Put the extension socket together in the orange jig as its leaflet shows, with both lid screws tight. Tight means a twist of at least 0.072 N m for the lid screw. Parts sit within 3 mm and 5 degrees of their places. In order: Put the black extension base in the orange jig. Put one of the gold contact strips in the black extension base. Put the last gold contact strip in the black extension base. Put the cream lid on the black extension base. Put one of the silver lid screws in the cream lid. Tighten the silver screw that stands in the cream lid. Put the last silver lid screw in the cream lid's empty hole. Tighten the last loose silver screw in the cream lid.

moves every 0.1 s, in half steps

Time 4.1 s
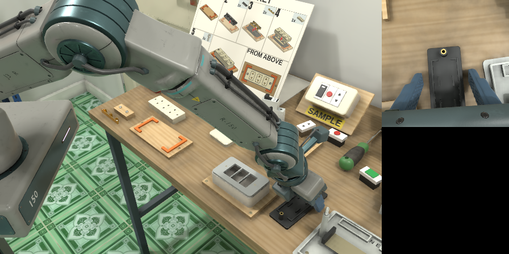C538 R553656388535590527562500422051e471539359

hold
R500500500
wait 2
R500496500
R500488500
R497470499498496501500
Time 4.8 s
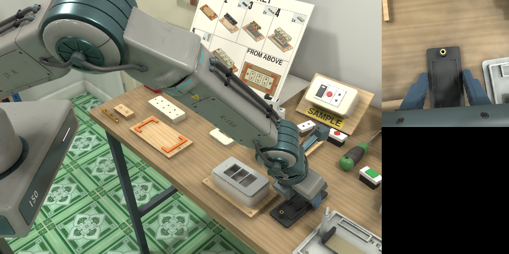C538 R553655388534590527562500422049e471539359

R495450498497490503500
R488424497495484504500
R479404496493476503500e462438497
R457406501491472504500e452432495
R436420508491470504500
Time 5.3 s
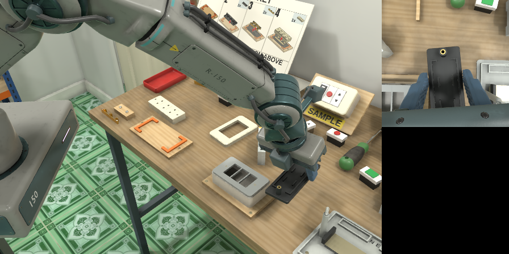C538 R546633387527592528577497436049e463524360

R420442531493468503500
R408460555494466502500
R403474568496466502500
R401480573496466502500
R401488578496468500500e464460518
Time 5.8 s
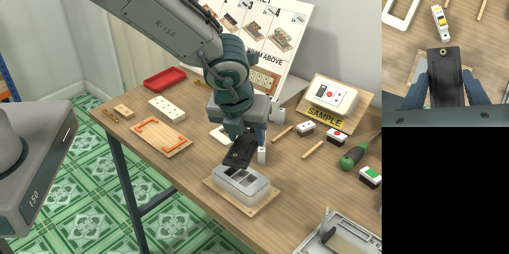C538 R521623403517594530593495463049e450508363

R404496581497470499500e469468518
R407506582500474500500
R408512584502476499500
R408516586501476497500
R410518585501472497500
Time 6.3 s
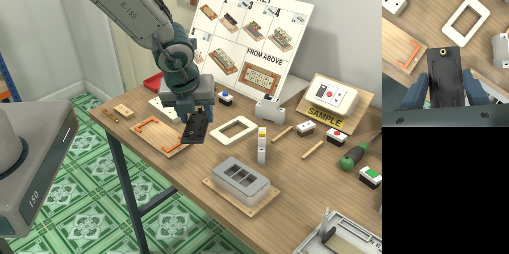C538 R495625426512594533599492487049e444501371

R412524584502460499500
R412532584502448499500
R412540584504436498500
R413544581504430500500
R424552570504430500500e565556520
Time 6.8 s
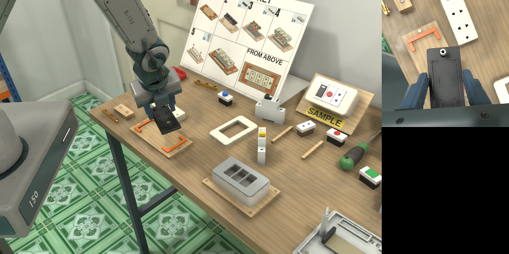C538 R471635448493592537591490541049e452506379

R437560556504436500500e569566524
R458556538503452503500
R476546521503470501500
R490530507502486499500
R498514501500496500500
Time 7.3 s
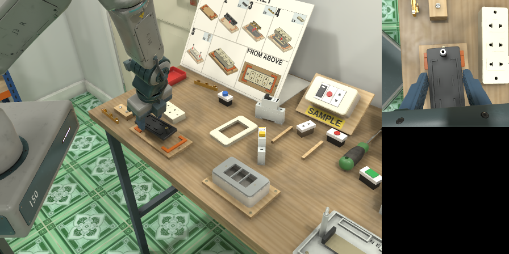C538 R462648455480591536573489568049e466520385

R502504499
hold
hold
R511502491502502499500
R521506482
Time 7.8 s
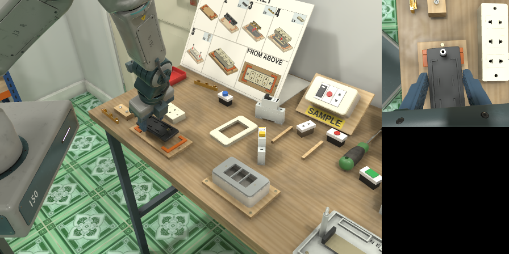C538 R464649454481591536573489567049e466521384

R516508487502502499500
R505508496
R500508500
R500508500
R499506503
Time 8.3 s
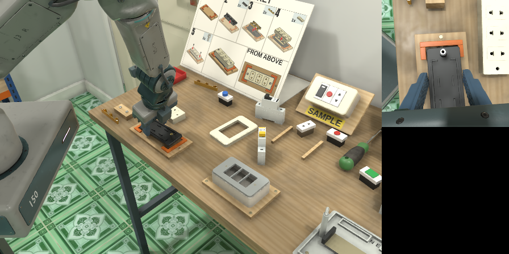C538 R465651453481591537574488567049e468523383

R495504504503500501500
R497504503504498505500
R500502500508498508500
R498502496
R496502495501500502500
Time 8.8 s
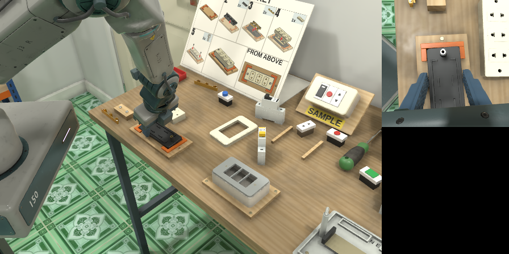C538 R465652453477589540573488567049e470527378

R497504497492500508500
R499506498487500515500
R500506500490500513500
R500504500495500504500
hold
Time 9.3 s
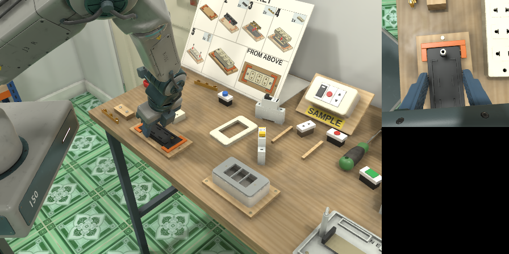C538 R465653453471589534574499567049e471529380

hold
R500502500500500500514
R500502500500500500513
hold
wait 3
R500494500
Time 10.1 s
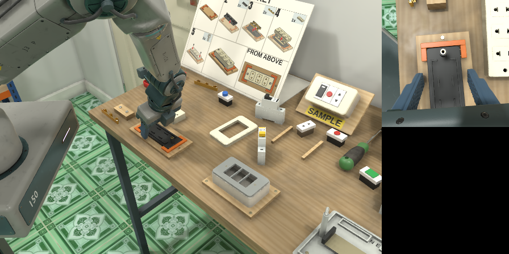C538 R465653453471589534574499567062e471529380

R500488500
R497478499
R493472503
R475468517
R454470531497500499460
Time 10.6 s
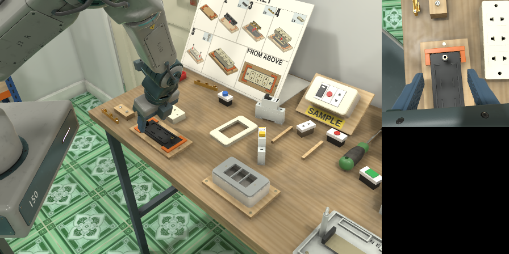C538 R462647454471589534574498567062e468524381

R431480547495500498460
R413490560497500497460
R404496566497500497487
R403500564497500497500
R411506561497500497500
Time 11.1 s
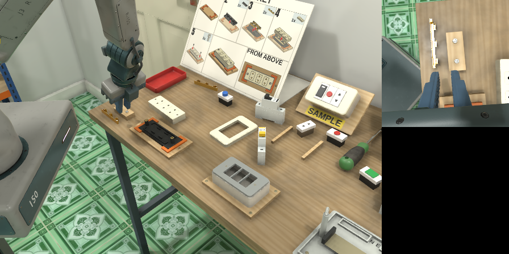C538 R439644470473592530574499567016e460514406

R423510553
R445514535497500499500
R471516519
R491510508
hold
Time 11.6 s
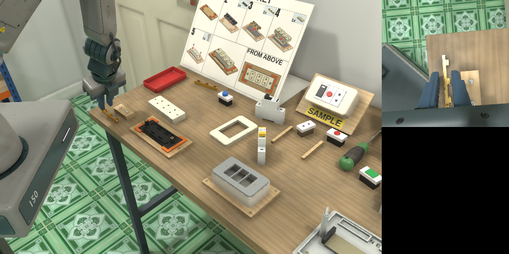C538 R426648478475593528574500567016e453514423

hold
hold
hold
R501504497
R503508497
R503510497500502500500
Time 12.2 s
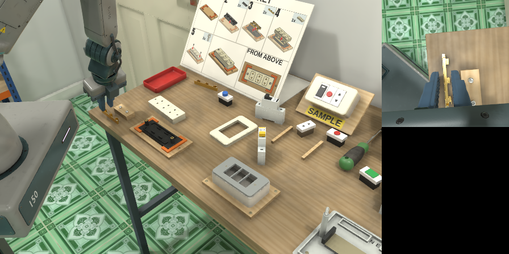C538 R427649477475593528574500567016e454515423

R503510497
R501510497
R502510499
R502512499
R501512497
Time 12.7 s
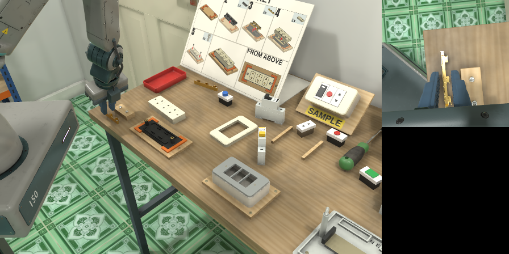C538 R427652477475593528575500566016e455517425

R501510497
R502510499
R502510499
R500508500
hold
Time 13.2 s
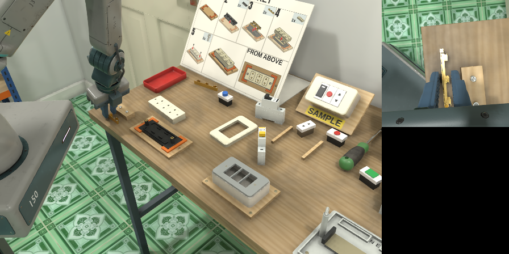C538 R428655477475593528575500566016e456519426

hold
hold
R500500500500500500490
hold
hold
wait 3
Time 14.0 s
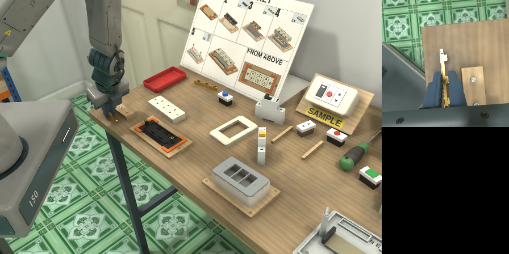C538 R428655477475593528575500566009e456519426

R500496500
R501488497
R506472493499500498500
R514458487
R537456471497500497500e495466439
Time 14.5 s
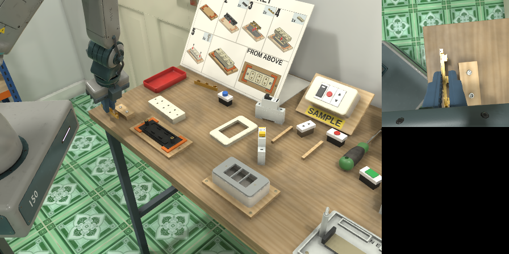C538 R430648475476593528575500567009e454514422

R565462450494500496500
R589476433493498494500
R600490424493498494500
R599496422493498494500
R594498426494500496500
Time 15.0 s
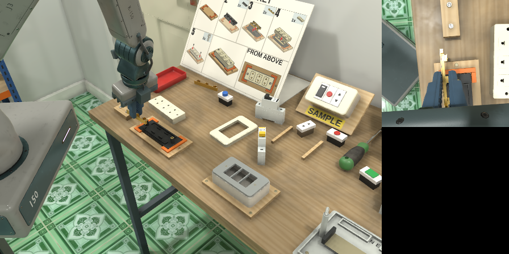C538 R455643456480595522574500567009e457510400

R572504445494500496500e516512452
R548510464e514512472
R523512483e510510493
R507510495e506506504
Re502504506
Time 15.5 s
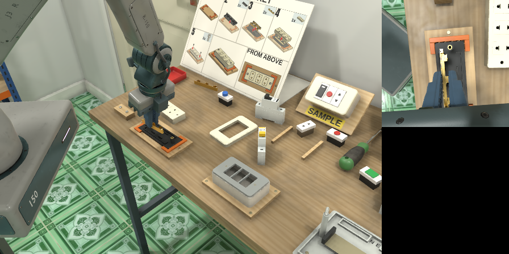C538 R464646450481596520574500568009e460513393

R498502501
hold
R500500500
R502500499
R508506492
R511512484499502498500
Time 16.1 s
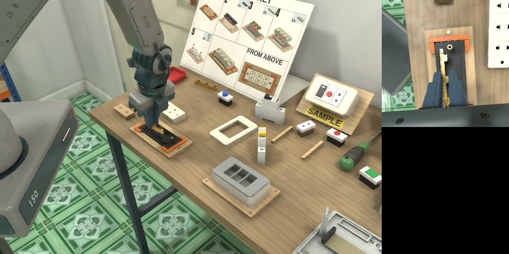C538 R465646449482596520574500567009e461514393

R508512488
R501508497
R501508502
R500510500
R496506500
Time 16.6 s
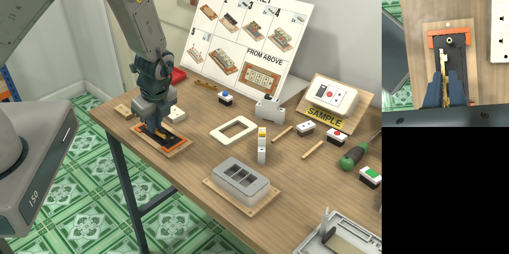C538 R466649448482596520574500567009e462515394

R493502499501500502500
R496506500504500505500
R499508498510500509500
R500508496511500510500
R500506496508500509500
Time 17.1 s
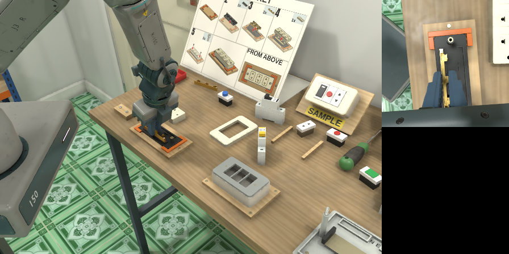C538 R465651448478594526575499567009e466520387

R499506498
R499506498501500502500
hold
R499502498500500500500
hold
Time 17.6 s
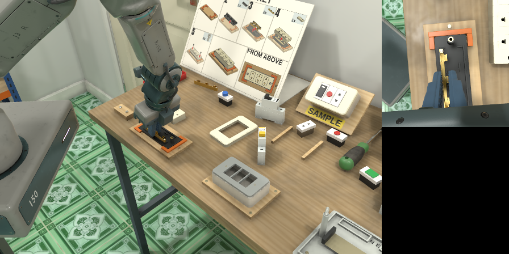C538 R465651448475593528574499567009e467522383

hold
R499502498498500501505
hold
R500502500500500500500
hold
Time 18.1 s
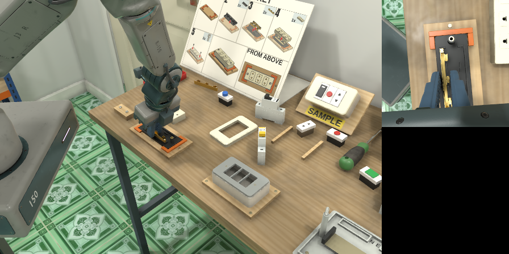C538 R465652447475593528574500567014e467522384

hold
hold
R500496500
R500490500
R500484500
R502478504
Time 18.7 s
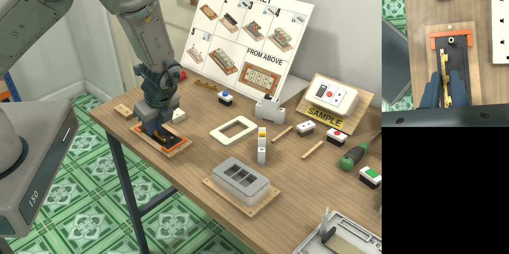C538 R465649447475593528574500567014e466521383

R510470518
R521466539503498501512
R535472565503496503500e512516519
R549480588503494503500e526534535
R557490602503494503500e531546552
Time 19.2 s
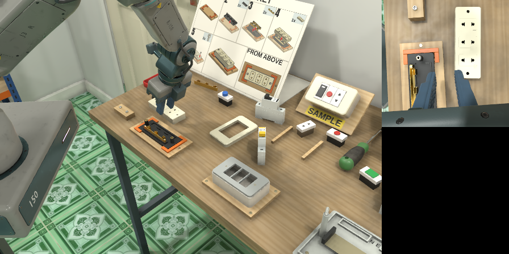C538 R474642464472592529572500569026e468523387

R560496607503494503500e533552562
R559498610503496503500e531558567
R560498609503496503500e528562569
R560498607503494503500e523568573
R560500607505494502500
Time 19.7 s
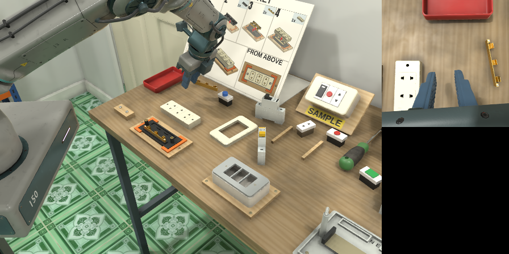C538 R490642493467590530568501573026e476539406

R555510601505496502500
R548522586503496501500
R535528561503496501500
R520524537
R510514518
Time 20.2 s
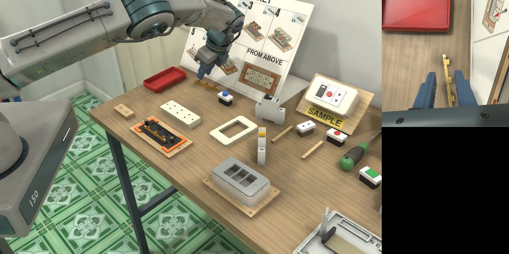C538 R500648511464588530566501575026e477558424

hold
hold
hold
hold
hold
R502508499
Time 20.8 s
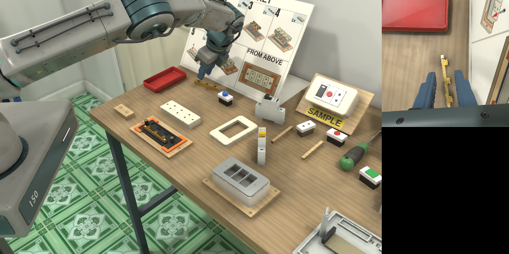C538 R500648511465589531566500575026e476559425

R504516498500502500500
R504528498
R504532498502502499500
R502528499
R501518497
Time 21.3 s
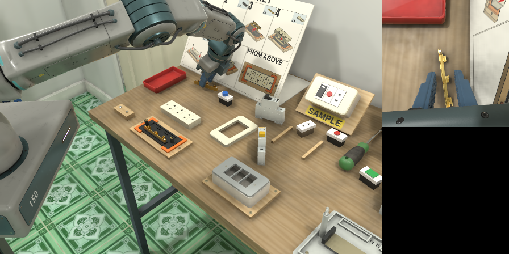C538 R501655511466588532567499574026e477563426

hold
hold
R500500500500500500481
hold
hold
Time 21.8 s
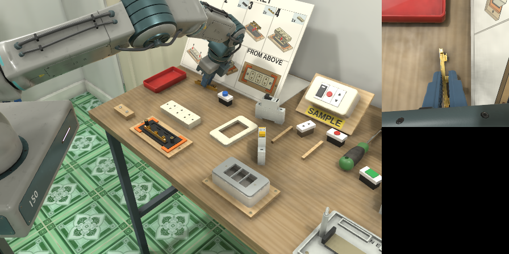C538 R501656511466588532567499574009e477564426

hold
hold
R500500500500500500497
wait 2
R500496500
R497490499500498500500
R494478492500488500500
R490470482500474500500e502494495
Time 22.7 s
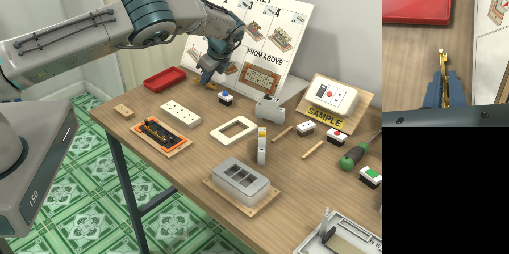C538 R500652510464588530562499579009e477562425

R485462470497452499500e499496498
R477458458497432497500
R472460451498422496500
R470468446497416497500
R469480439497414497500
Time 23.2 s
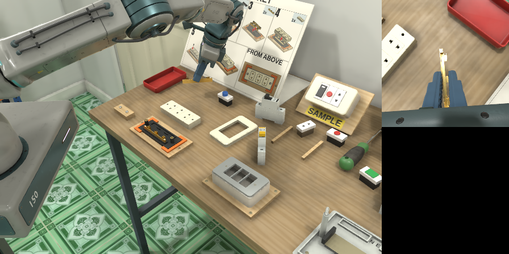C538 R493643497456590500499499600009e476558426

R469492435498414496500
R470498430498416496500e500472485
R470500430499416498500e500470480
R471500432499416498500e498464479
R471500434499416498500e494460476
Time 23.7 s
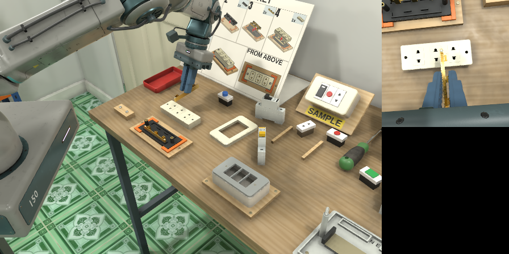C538 R485642479471591471428499569009e475549422

R474500435501416497500e493458475
R475502437501416497500e494456470
R475502437499416498500e493456468
R474502439500416500500e491458465
R475500441501416502500e490458461
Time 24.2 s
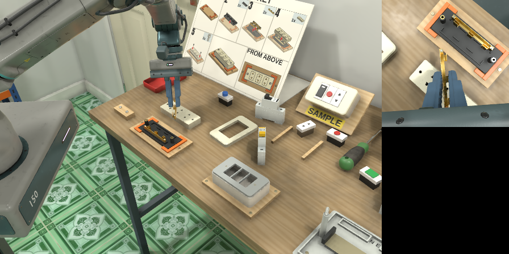C538 R479643462501592461400499496009e473538413

R473500444503418501500e488456457
R474502446503420501500e488460457
R476504449501426502500e488466462
R480508463499444503500e492480471
R486512478500464500500e497494484
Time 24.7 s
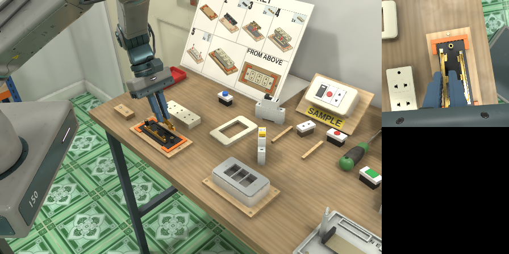C538 R473644449522593471423499436009e470528403

R495512489500484500500
R498510496
hold
R500502500500500500500
hold
hold
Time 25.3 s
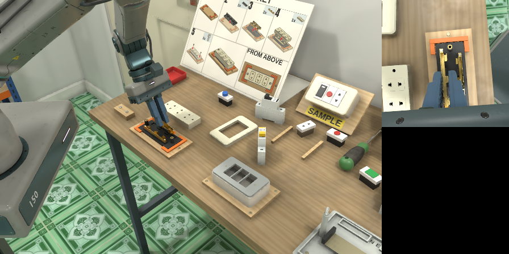C538 R472646448524593472426499433009e471529402

R493506505
R489512509
R492512508
R497510503
R500508500
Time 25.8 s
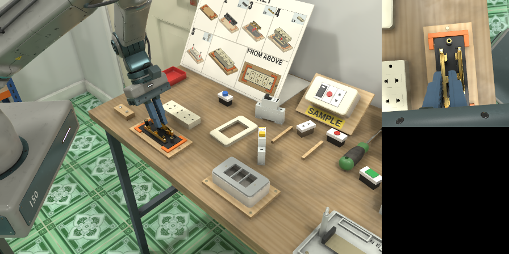C538 R471648450524593472426499433009e472531404

R500508500
R504506500
R506504499499500498500
R504504500495500493500
R501506502490500491500
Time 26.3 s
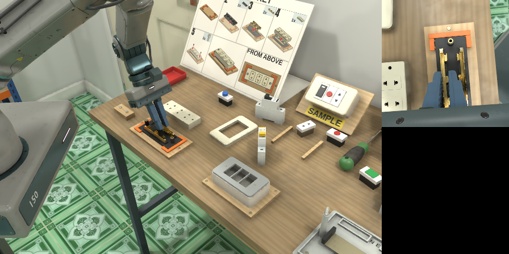C538 R472650450526592471426499433009e472532406

R499506503489500490500
R498504501492500491500
R498504501496500495500
R498502501497500499500
hold
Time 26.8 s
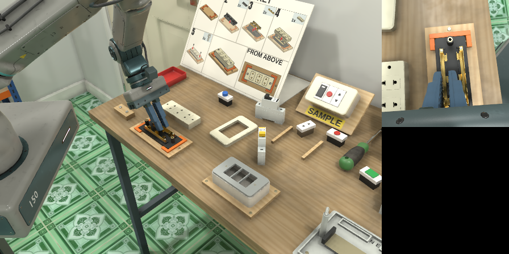C538 R471651450531588464426499433009e471534413

hold
R500502500500500500505
hold
hold
hold
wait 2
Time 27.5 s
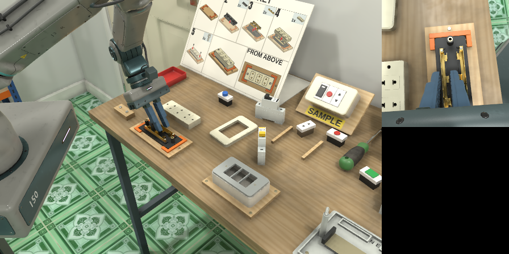C538 R471651450531588464426499433014e471534413

R499496498
R499492498
R500484500
R502478506
R514474522503500501500
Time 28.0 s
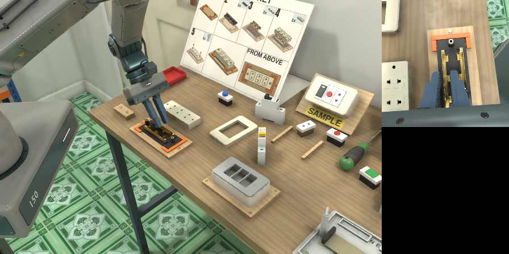C538 R472648451531588465426499433014e470531412

R529476542503500503540e501500497
R545488563506500504540e508520509
R552502575506498504540e512532523
R542510562506498504516e510534524
R526514541
